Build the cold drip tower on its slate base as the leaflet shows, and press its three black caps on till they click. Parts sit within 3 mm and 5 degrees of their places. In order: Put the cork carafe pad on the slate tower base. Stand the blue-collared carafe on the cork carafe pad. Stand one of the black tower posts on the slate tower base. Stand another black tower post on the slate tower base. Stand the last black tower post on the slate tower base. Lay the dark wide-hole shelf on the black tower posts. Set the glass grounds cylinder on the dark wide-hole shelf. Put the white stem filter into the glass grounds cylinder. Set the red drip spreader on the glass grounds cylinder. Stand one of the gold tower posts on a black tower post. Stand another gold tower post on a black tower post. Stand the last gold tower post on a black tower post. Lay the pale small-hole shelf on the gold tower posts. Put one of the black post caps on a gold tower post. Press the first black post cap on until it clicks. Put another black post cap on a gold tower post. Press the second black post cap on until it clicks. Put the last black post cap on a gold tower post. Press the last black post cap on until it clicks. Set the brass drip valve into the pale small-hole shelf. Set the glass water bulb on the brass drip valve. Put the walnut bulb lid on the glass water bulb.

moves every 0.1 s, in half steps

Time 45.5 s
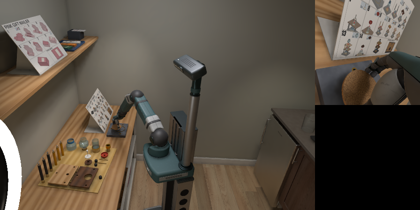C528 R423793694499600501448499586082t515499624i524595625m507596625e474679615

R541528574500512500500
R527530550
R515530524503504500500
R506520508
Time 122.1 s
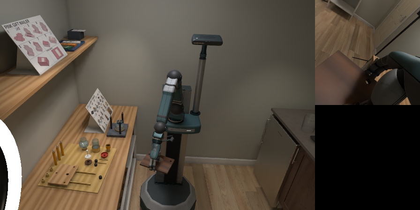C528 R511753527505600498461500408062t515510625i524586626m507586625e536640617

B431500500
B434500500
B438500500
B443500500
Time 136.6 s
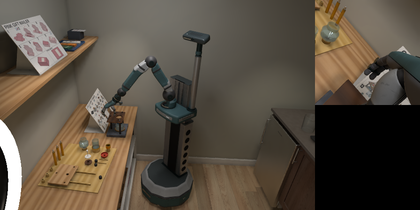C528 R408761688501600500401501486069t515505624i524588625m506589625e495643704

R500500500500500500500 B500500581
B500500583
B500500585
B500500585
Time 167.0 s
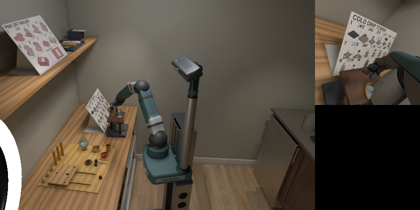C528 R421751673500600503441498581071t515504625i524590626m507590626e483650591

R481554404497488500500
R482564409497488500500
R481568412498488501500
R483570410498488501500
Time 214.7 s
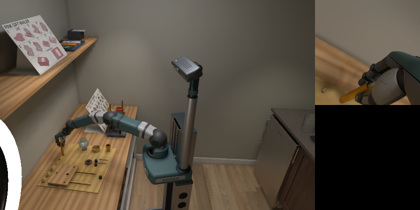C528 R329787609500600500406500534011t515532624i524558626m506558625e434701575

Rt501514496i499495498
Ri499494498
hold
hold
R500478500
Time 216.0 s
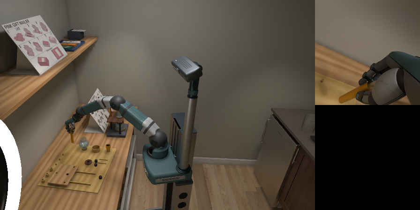C528 R348762624499600500410499544009t516533624i524558625m506557625e448672579

R577448560500512497500
R580454560499514498500
R581462562499516498500
R585468564500516500500
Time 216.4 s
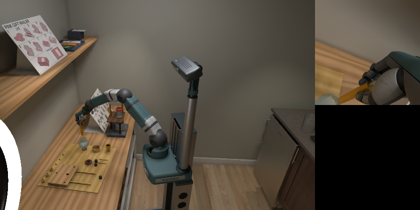C528 R363753634500600501415499552009t516533624i523558625m506557625e459661581

R586474565500516500500
R588480567499516498500
R588484567499518498500
R588486567500518500500
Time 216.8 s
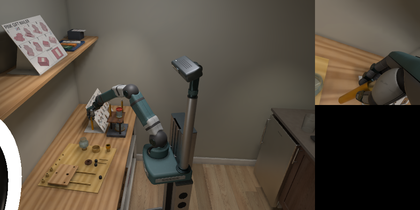C528 R383748649500600500423500564009t516533624i523558625m506557625e468654584

R588486567500518500500
R588486567500518500500
R589486566499518498500
R589484566500518497500
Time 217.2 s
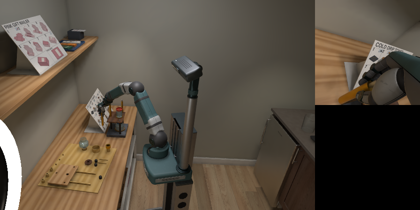C528 R401745662500600500432500574009t516533624i523558625m506557625e476651586

R589482566502518499500
R588482567500520500500
R588482567500520500500
R581484562500518500500
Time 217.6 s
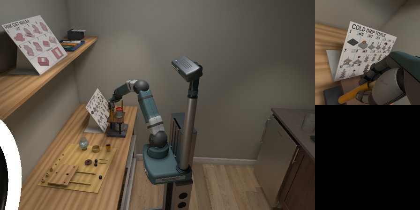C528 R417742674500600500442500581009t516533624i523558625m506557625e484649589

R574488552502514499500
R552504536502510499500
R527518520
R509516508
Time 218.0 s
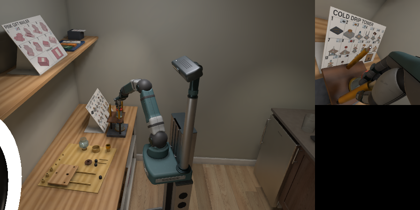C528 R430742684500600501450499586009t516533624i523558625m506557625e487650592

R504506502
R503500500
hold
hold
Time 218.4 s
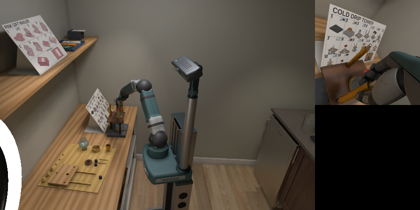C528 R431743684500600501450500586009t516533624i523558625m506557625e487650592

R500504503
R500508503
R500510503
R500510500
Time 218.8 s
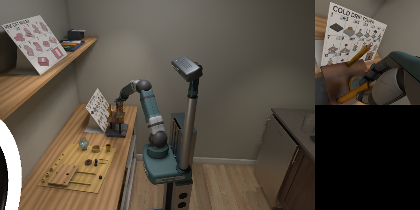C528 R430744685501600501450500586009t516533624i523558625m506557625e487651593

R500510500
R500510500t500516495
R500510500
R500510500
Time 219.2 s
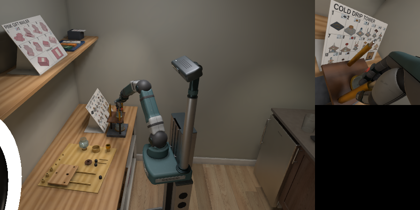C528 R430747685501600501450500586010t515533624i523557625m506557625e486651594

R500510500
R500510500
R500508500
R502504499
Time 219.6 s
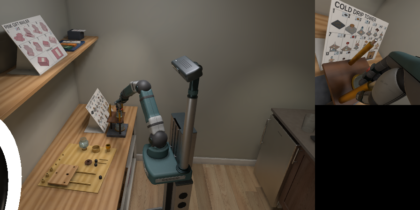C528 R430749685501600501450500586010t515533624i523557625m506557625e486652595

hold
hold
hold
Rt500509497i499495498m500495497
Rt500501500i500499500m500499500
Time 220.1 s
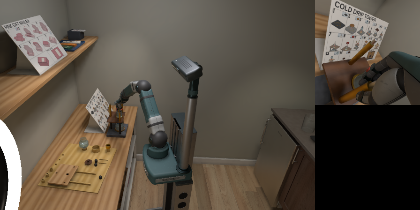C528 R431749684501600501450500586010t515533624i523558625m506557625e486652595

Rt500498500i500502500m500502500
Rt500496500i500504500m500504500
Rt500492500i500510500m500511500
Rt500491500i500511500m500512500
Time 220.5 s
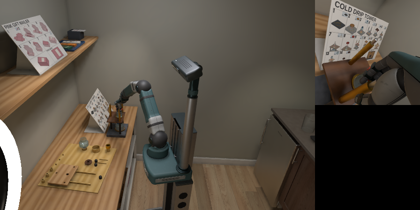C528 R431749685501600501450500586024t515526624i524565625m506565626e486652595

Rt500496500i500507500m500507500
hold
hold
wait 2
R500478500
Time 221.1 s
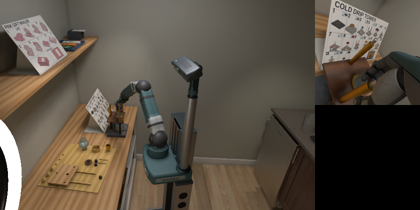C528 R431749685501600501450500586031t515524624i523570625m506570625e486652595

R500456500
R500442500
R498440497t500494500i500506500m500506500
R484454479500496500500t500482500i500518500m500517500
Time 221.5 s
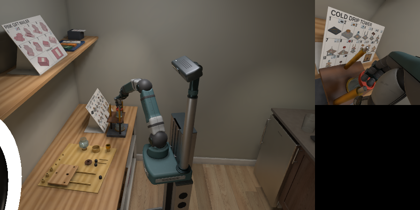C528 R430738684500600501450499586034t515523624i524571625m506571626e488649591

R472476456500492500500t500472500i500528500m500528500
R457504432500488500500t500476500i500524500m500524500
R446522418500486500500
R441530412498484501500
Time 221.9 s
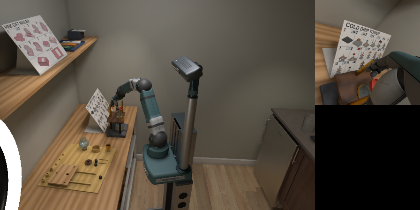C528 R422737672500600501443499582091t515494625i524601626m506600626e487645585

R441530412498482501500
R440532410500482500500
R438532411498482501500
R438532411498482501500
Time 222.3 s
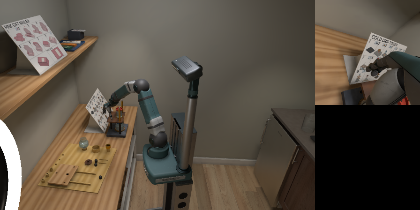C528 R410744654499600501432499574093t515493625i524601626m506601626e483644579

R440534410498480501500
R440536410498480501500
R441536412498482501500
R441540412498480501500
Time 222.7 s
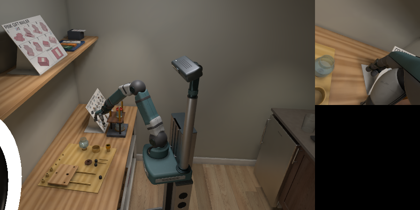C528 R398751636499600500423499564093t515493625i524601626m506601626e477645576

R441540412500480500500
R440540410498480501500
R442540409497482500500
R443538410497482500500
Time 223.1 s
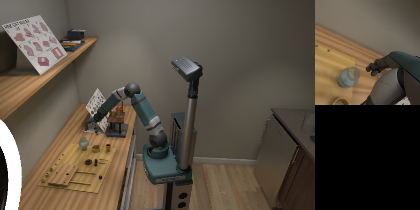C528 R387759620499600500415499553093t515493625i524601626m506601626e469648573

R442540413498482501500
R441542412500482503500
R442542413498482501500
R444544412500482500500
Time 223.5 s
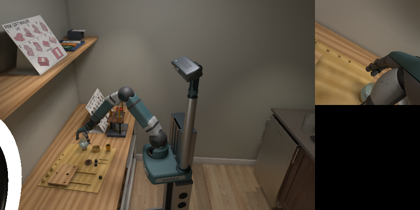C528 R374769600499600499408500540093t515493625i524601626m506601626e460654569

R445544414500482500500
R445546414498482501500
R446546415498484501500
R446548415498484501500
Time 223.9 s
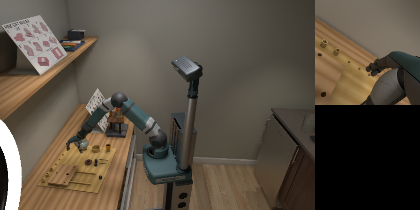C528 R362778582500600498404500528093t515493625i524601626m506601626e450662563

R446550415498484501500
R446550415498486501500
R446550418498486501500
R451548424498486501500
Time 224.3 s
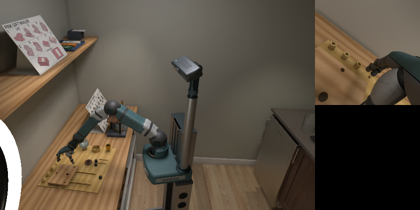C528 R351789565500600497401500517093t515493625i524601626m506601626e440673557

R458546434500488500500
R474540455
R488534477500498503500
R497520492500500503500
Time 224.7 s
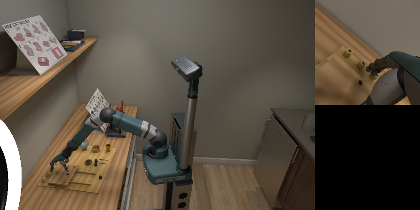C528 R345798555500600497401500511093t515493625i524601626m506601626e435682553

hold
hold
R496512501
R490524503
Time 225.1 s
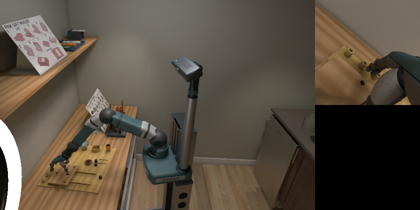C528 R344800555500600497401500511093t515493625i524601626m506601626e434684553

R491528502
R496522501
R503520500
R503518500
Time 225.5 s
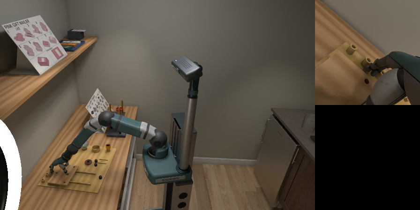C528 R343805555500600497401500511093t515493624i524601626m506601626e433688553

R503514500
hold
R500500500
Rt501499500i500496500m500496500
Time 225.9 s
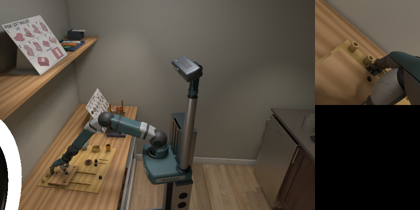C528 R343807555500600497401500511094t515493624i524601626m506601626e432689553

hold
Ri500497500m500496500
Ri500497500m500496500
Ri500497500m500496500
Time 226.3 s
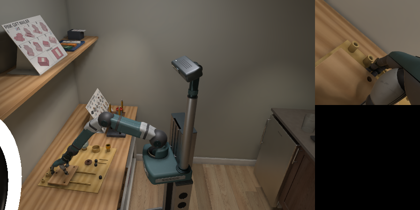C528 R343807555500600497401500511090t515492624i523596626m506596626e432689553

Ri500497500m500496500
Ri500497500m500496500
Ri500497500m500501500
Ri500497499
Rt500512502i500498500m500495499
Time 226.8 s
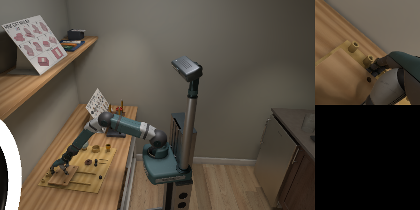C528 R343807555500600497401500511088t515491624i523592625m506594626e432689553

Rt500524504i500492501m500489499
Rt500532503i499487501m500485498
Ri499485501
Ri499484500m500484498
Rt501528501
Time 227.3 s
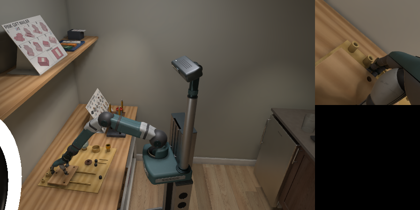C528 R343807555500600497401500511082t515496625i523593626m506593625e432689553

hold
hold
hold
hold
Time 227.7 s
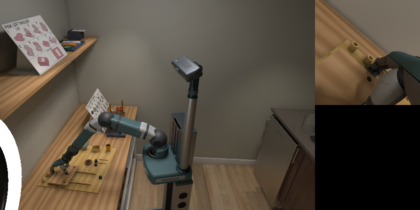C528 R343807555499600497401500511081t515496625i523592625m506592625e432689553

R502476499
R507448500
R523422498
R539404496502498499500
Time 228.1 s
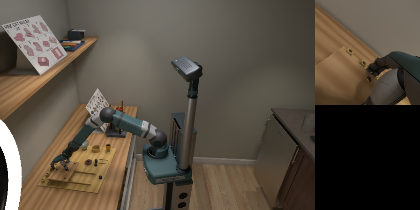C528 R345797555499600497401499511081t515496625i523592625m506592625e436681553

R548396494
R551396494
R549398496
R550398493
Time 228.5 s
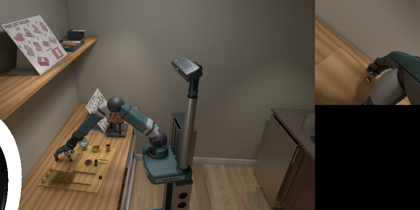C528 R357773554499600498401499511081t515496625i523592625m506592625e448662552

R550398493
R551396494
R551396494
R552396493
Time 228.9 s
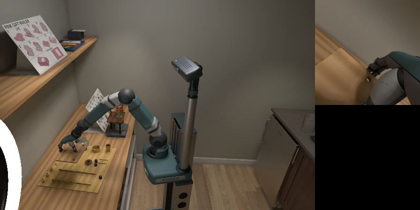C528 R366754553499600497401499510081t515496625i523592625m506592625e465647550

R554398492
R552400493
R550404493
R545414494500498497500
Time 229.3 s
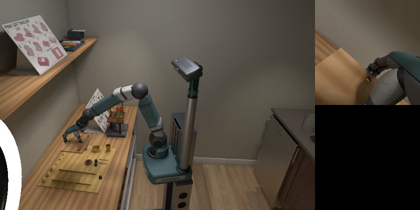C528 R378731551499600497401499510081t515496625i523592625m506592625e483637549

R536434495
R525454496
R510476497500500500500
hold
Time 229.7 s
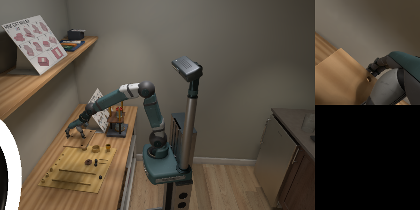C528 R383723551500600498400500510081t515496625i523592625m506592625e492634548

hold
R500500500
hold
B499500504
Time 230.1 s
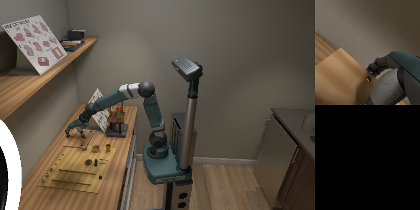C528 R383723551500600497400500509081t515496625i523592625m506592625e492634548

B498500511
B496500520
R502498499 B495500528
B493500536
